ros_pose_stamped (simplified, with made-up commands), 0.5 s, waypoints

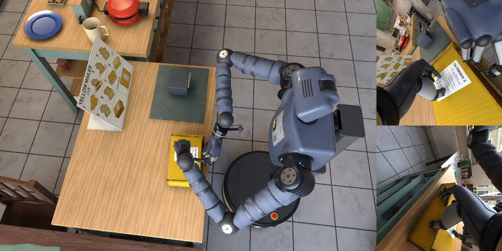R 403 51 924, 50 3 -87, -16 99 -6, 70, tips 16 5 125, 24 89 125, 7 89 125, -10 40 66, -22 39 59. L 519 69 951, 20 0 -98, -7 100 -1, 16, tips 13 -26 124, 15 -70 126, 6 -44 74, -10 -40 66, -21 -39 60. Base. Camera 398 551 2304, 8 -42 -90, -99 -13 -3
right_pose: {position: {x: 0.4027, y: 0.0505, z: 0.9235}, orientation: {x: -0.084, y: 0.962, z: -0.009, w: 0.259}}
right_gripper: {position: 0.0697}
right_thumb: {thumb_x: 0.0163, thumb_y: 0.0046, thumb_z: 0.1247}
right_index: {index_x: 0.0236, index_y: 0.0893, index_z: 0.1253}
right_middle: {middle_x: 0.0067, middle_y: 0.0894, middle_z: 0.1255}
right_ring: {ring_x: -0.0100, ring_y: 0.0404, ring_z: 0.0661}
right_little: {little_x: -0.0216, little_y: 0.0390, little_z: 0.0594}
left_pose: {position: {x: 0.5191, y: 0.0686, z: 0.9510}, orientation: {x: -0.036, y: 0.994, z: -0.003, w: 0.102}}
left_gripper: {position: 0.0164}
left_thumb: {thumb_x: 0.0130, thumb_y: -0.0257, thumb_z: 0.1241}
left_index: {index_x: 0.0146, index_y: -0.0703, index_z: 0.1256}
left_middle: {middle_x: 0.0062, middle_y: -0.0438, middle_z: 0.0744}
left_ring: {ring_x: -0.0100, ring_y: -0.0398, ring_z: 0.0663}
left_little: {little_x: -0.0214, little_y: -0.0392, little_z: 0.0596}
base: {forward: 0.0000, left: 0.0000, turn_left: 0.000}

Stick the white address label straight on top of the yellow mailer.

right_pose: {position: {x: 0.4059, y: 0.0504, z: 0.9226}, orientation: {x: -0.086, y: 0.962, z: -0.008, w: 0.260}}
right_gripper: {position: 0.0710}
right_thumb: {thumb_x: 0.0099, thumb_y: 0.0038, thumb_z: 0.1241}
right_index: {index_x: 0.0236, index_y: 0.0887, index_z: 0.1253}
right_ring: {ring_x: -0.0100, ring_y: 0.0402, ring_z: 0.0658}
right_little: {little_x: -0.0214, little_y: 0.0390, little_z: 0.0595}
left_pose: {position: {x: 0.4987, y: 0.0688, z: 0.9425}, orientation: {x: -0.037, y: 0.998, z: 0.000, w: 0.059}}
left_gripper: {position: 0.0177}
left_thumb: {thumb_x: 0.0186, thumb_y: -0.0239, thumb_z: 0.1242}
left_index: {index_x: 0.0157, index_y: -0.0692, index_z: 0.1256}
left_middle: {middle_x: 0.0061, middle_y: -0.0430, middle_z: 0.0740}
left_ring: {ring_x: -0.0100, ring_y: -0.0399, ring_z: 0.0664}
left_little: {little_x: -0.0212, little_y: -0.0392, little_z: 0.0589}
base: {forward: 0.0001, left: 0.0000, turn_left: 0.000}
